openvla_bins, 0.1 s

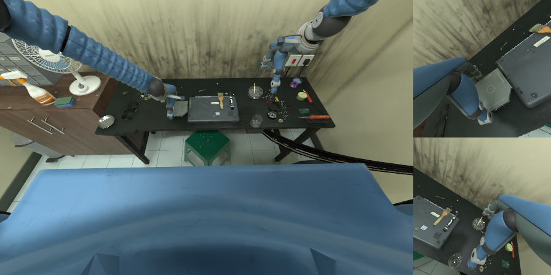R 315 -305 691, 0 52 86, -2 -86 52, 154, tips 26 -17 196, 37 167 199, 7 168 200, -22 168 194. L -229 -198 908, -10 51 86, 2 86 -51, 122, tips 28 -1 199, 41 -149 200, 10 -149 200, -18 -69 90. Camera 1486, 0 -51 -86

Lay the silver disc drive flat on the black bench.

128 128 128 128 128 128 255 128 128 128 128 128 128 128 128 128 128 128 128 120 130 127 128 127 129 178 128 128 128 128 128 128 128 128 128 128 128 128
